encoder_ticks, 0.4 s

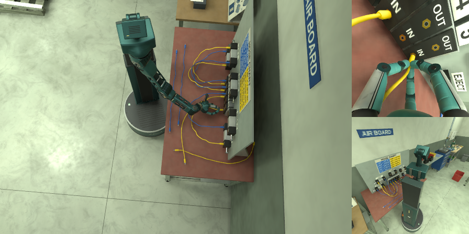R joints -46 23 47 62 -60 -16, 368 505 47, 31 90 -32, 87 -13 47, 4, tips 0 -11 152, 7 4 151, -9 5 151. Torso joints 762. Base. Camera 973 -48 2122, -29 10 -95, 25 97 3
1524,2315,2579,2753,1361,1865,4,0,-11,152,7,4,151,-9,5,151,762,0,0,2048

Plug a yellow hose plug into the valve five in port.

1519,2350,2520,2765,1376,1844,0,0,-7,150,3,1,149,-5,2,149,762,0,0,2048
